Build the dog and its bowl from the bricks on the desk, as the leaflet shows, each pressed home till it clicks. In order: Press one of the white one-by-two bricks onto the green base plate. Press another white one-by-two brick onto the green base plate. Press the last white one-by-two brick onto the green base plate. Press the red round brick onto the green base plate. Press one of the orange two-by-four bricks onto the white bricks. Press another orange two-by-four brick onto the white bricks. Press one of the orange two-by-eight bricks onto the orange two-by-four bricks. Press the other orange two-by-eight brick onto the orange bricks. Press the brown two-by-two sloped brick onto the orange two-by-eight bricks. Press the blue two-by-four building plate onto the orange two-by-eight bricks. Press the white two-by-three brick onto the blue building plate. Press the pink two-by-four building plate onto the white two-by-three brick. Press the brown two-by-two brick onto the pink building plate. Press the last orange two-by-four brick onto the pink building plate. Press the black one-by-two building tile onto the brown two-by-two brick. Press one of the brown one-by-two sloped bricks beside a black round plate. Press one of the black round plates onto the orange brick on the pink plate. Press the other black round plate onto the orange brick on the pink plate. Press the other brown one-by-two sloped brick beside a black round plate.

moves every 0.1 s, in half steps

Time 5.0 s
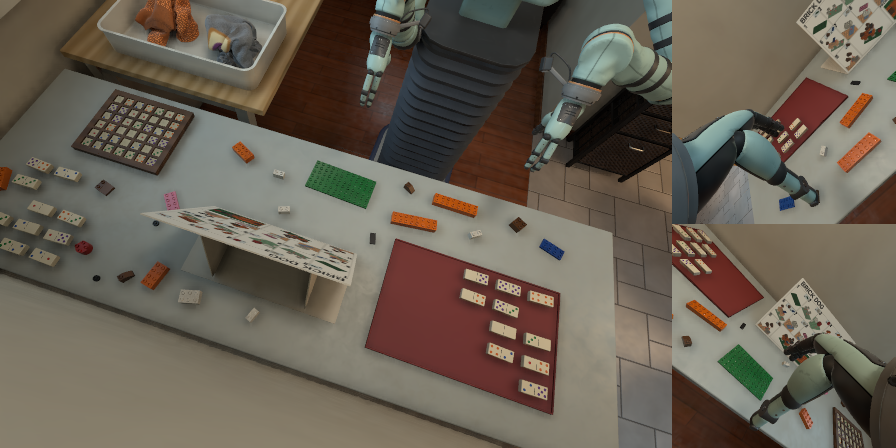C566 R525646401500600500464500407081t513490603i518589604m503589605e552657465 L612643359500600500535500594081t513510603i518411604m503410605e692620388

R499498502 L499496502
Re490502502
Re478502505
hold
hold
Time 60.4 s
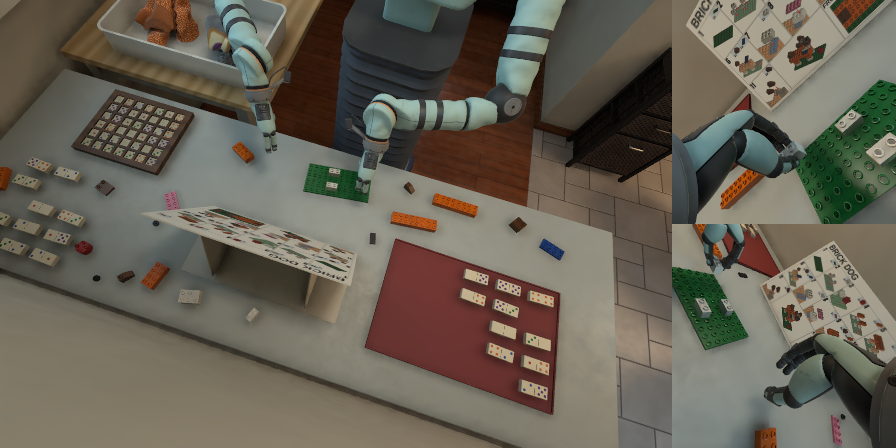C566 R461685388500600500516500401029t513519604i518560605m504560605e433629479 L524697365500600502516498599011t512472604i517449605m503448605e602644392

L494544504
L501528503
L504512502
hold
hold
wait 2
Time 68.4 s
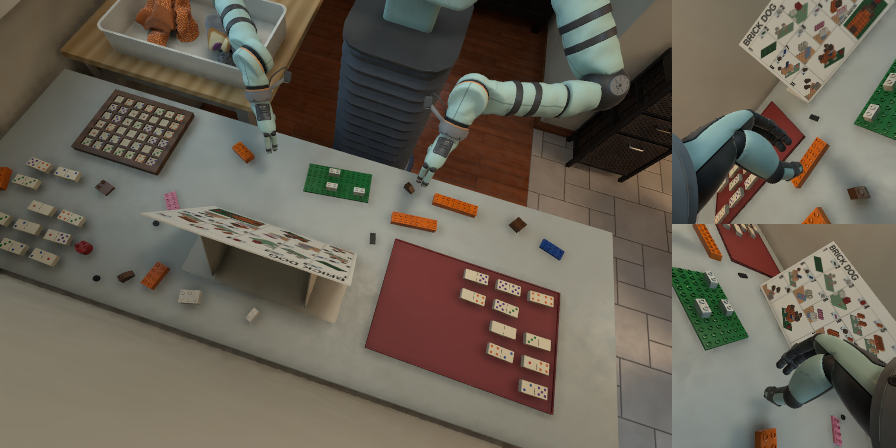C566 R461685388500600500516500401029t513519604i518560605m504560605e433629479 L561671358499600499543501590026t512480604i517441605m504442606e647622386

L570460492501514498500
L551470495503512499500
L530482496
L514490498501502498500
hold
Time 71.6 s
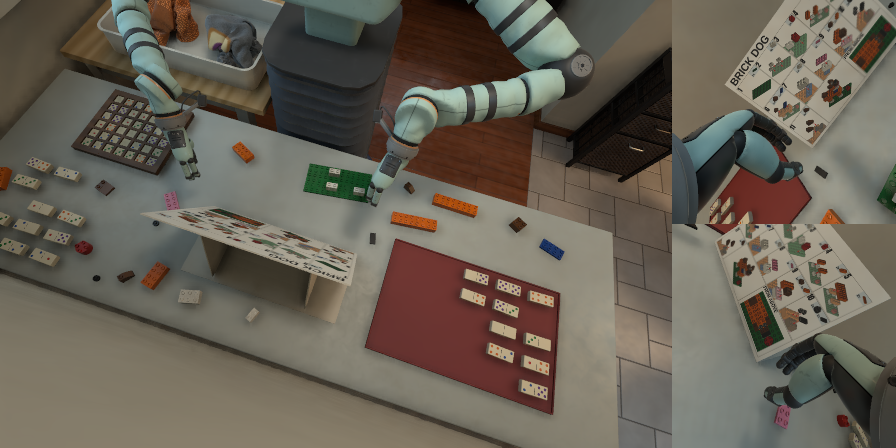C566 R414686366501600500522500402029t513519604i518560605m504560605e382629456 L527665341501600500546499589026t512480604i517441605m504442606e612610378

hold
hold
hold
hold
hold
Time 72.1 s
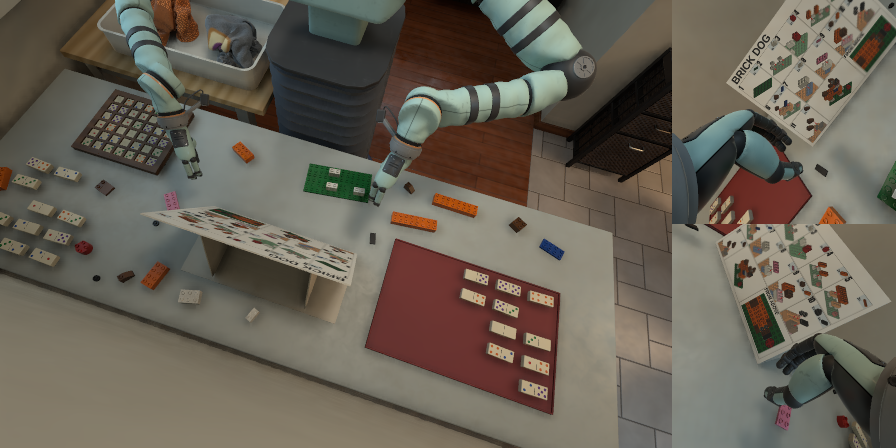C566 R415685367500600500522500402029t513519604i518560605m504560605e382629456 L528665341501600500546500589026t512480604i517441605m504442606e611610378

hold
hold
hold
R492496498499502497500 L512500497
R477496494502506492500 L523502488500502500500
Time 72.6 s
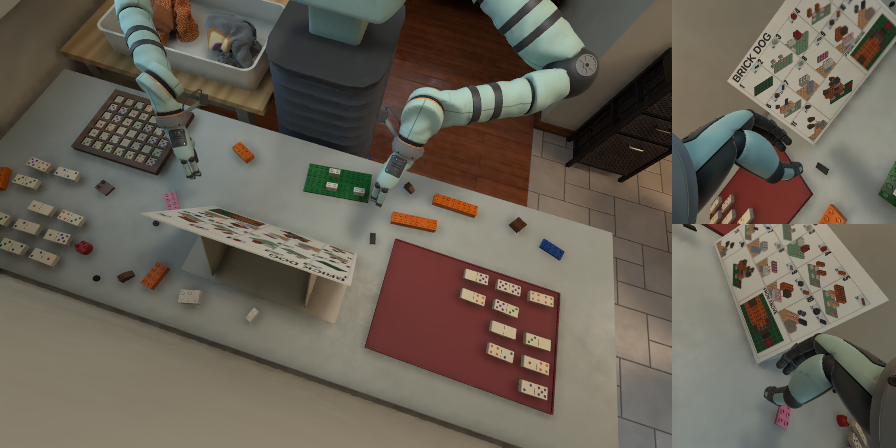C566 R414685366502600500520499402029t513519604i518560605m504560605e382629456 L531666341501600500546500589026t512480604i517441605m504442606e612609378

R459494488502510486500 L542508480500506500500
R442490482503516479500 L563514472500508500500
R431488477502518477500 L578516465500508500500
R430488475503518475500 L584516461499508502500
R439490470501518474500 L584516459499508502500
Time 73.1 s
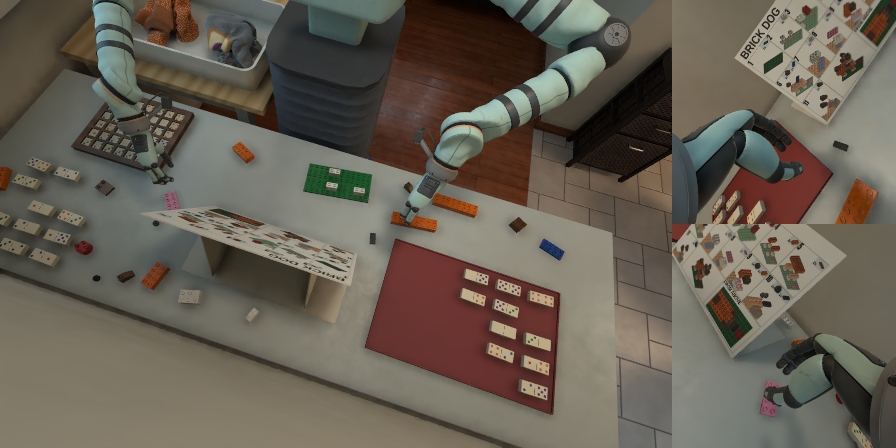C566 R398683360523597501505500400029t513519604i518560605m504560605e378623454 L549670331500600500553500585026t512480604i517441605m504442606e620599385

R448494465501516474500 L582516460500508500500
R459498459500514471500 L577516461500508500500
R468498455498514471500 L571516464500508500500
R472498454498514471500 L554510474
R472498454498512471500 L533504486498502499500
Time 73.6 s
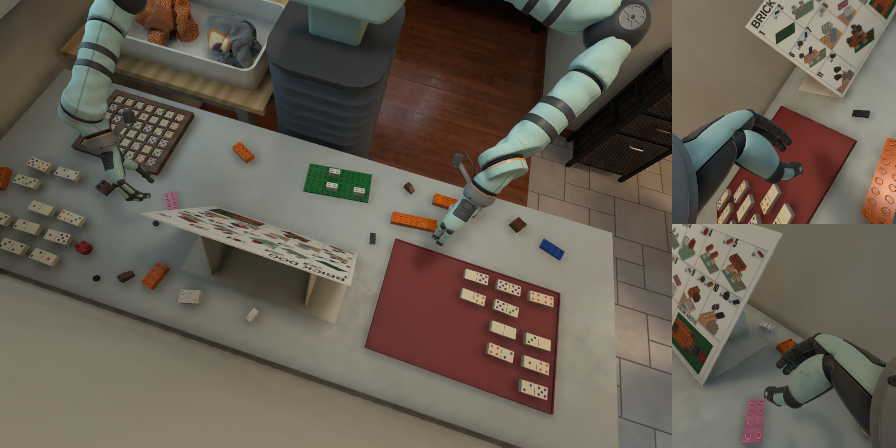C566 R389683348549587496492500400029t513519604i518560605m504560605e382626443 L567675321500600500558500582026t512480604i517441605m504442606e622591386

R473498457497512472500 L515498496498502499500
R478500461498512475500
R485500471498508481500
R491498485498504490500
R496498494
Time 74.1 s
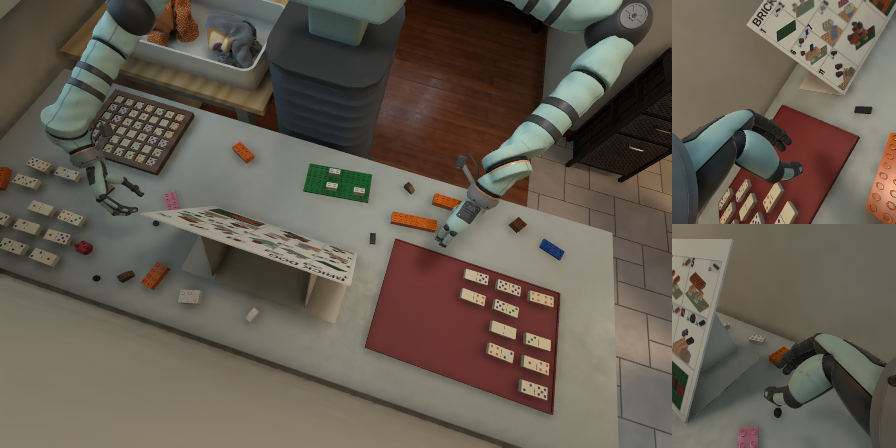C566 R385683340564577491485500401029t513519604i518560605m504560605e389628429 L568675321500600500558500581026t512480604i517441605m504442606e622590386

R500498500500502500500
R501496503
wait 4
L499496502
hold
L499496502
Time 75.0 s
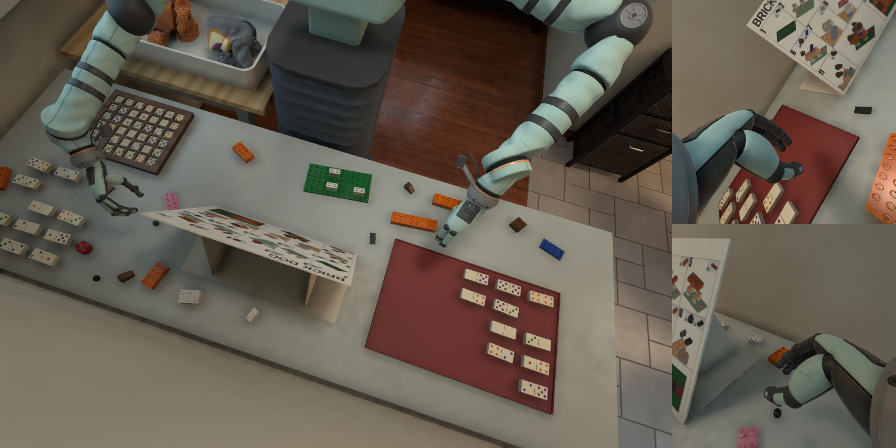C566 R385683339563577490485500401029t513519604i518560605m504560605e389628429 L568675321500600500558500581026t512480604i517441605m504442606e622590386

hold
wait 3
Re495506502 L499496502e499498497
hold
R499496502e490512508 Le501502498
Re487514509 Le502502501
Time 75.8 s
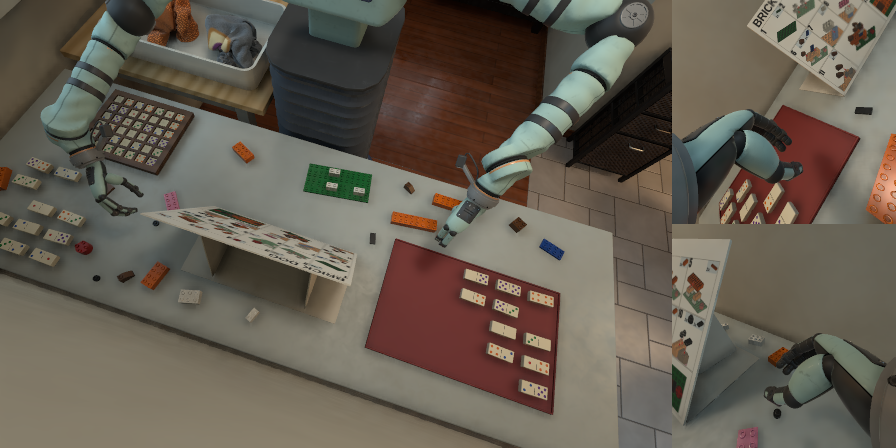C566 R385682339563577490485500401029t513519604i518560605m504560605e388629430 L568675321500600500558500581026t512480604i517441605m504442606e622590386

Re486518511 L501496503e502504501
Re484516510 Le502502501
R501494503e484518510 Le502504501
Re482520511 Le502504501
Re481520509 Le500504500
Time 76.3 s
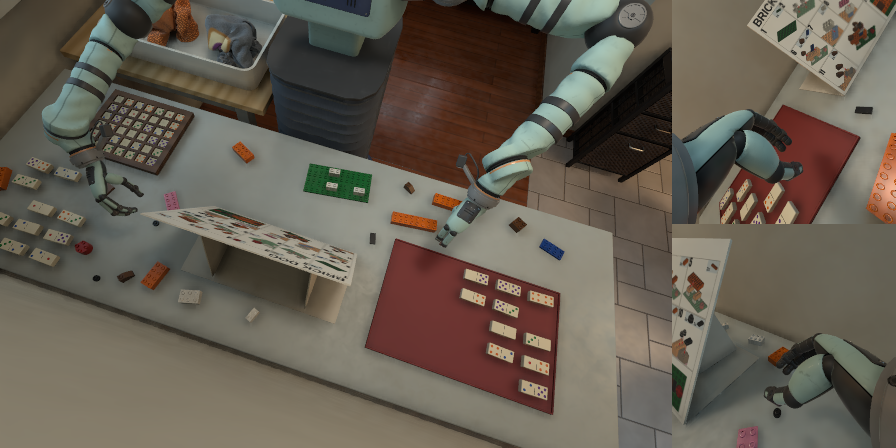C566 R385683340563577490485500401029t513519604i518560605m504560605e383634434 L568674321500600500558500581026t512480604i517441605m504442606e623591386

Re481522509 Le499504502
Re481522509 Le499504502
R499494502e479522508 Le498504504
Re479522508 L498494504e498504504
Re480522506 Le496504505
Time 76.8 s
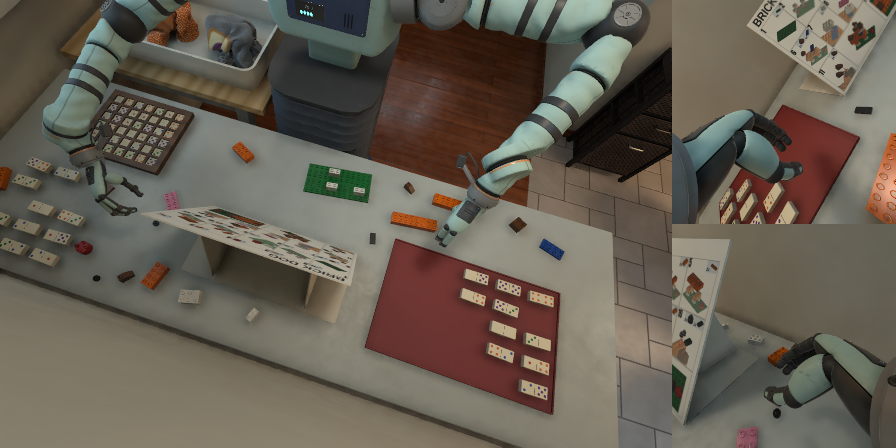C566 R385682339563577490485500401029t513519604i518560605m504560605e377640437 L568675321500600500558500581026t512480604i517441605m504442606e622592387

Re480522506 Le494504504
Re480522506 Le493504506
Re480522504 Le490504507
R501494503e481520502 Le488504508
Re481520502 Le488504508
